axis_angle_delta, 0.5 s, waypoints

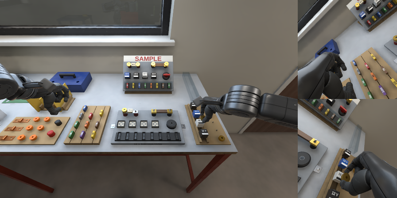R 438 -235 93, 0 0 -100, 100 -8 0, 10, tips 15 29 124, 15 63 126, 7 45 64, -10 41 58, -22 42 52. L 433 332 164, 0 0 -100, -100 1 0, 19, tips 17 -23 107, 17 -71 108, 6 -43 74, -10 -40 66, -21 -39 60. Base. Head 0 40. Camera 102 0 512, 73 0 -68, 0 -100 0

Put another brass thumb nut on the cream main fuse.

right position: 3.2 12.6 0.2; rotation: 0.02 -0.03 1.00 10.7; gripper: 0.0; thumb: 0.1 0.9 -0.3; index: 0.2 -0.9 -0.3; middle: 0.0 0.0 0.0; ring: -0.1 0.1 -0.1; little: 0.1 -0.1 0.0
left position: 0.0 0.0 -0.1; gripper: 1.9; thumb: 0.0 0.0 0.0; index: 0.0 0.1 0.0; middle: 0.0 0.0 -0.1; ring: 0.0 0.0 0.0; little: 0.0 0.0 0.0
base: 0.0 0.0 0.0
